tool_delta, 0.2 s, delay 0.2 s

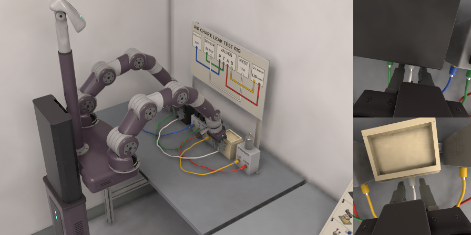R 214 1376 1827, 22 97 14, 57 -1 -82, 32. L 19 1377 2112, 21 97 14, 56 0 -83, 32. Base. Camera 1438, 0 55 83, 100 0 0

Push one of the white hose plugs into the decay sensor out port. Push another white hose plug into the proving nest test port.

R478501429501499500536 L479500428500500500534 B500500500
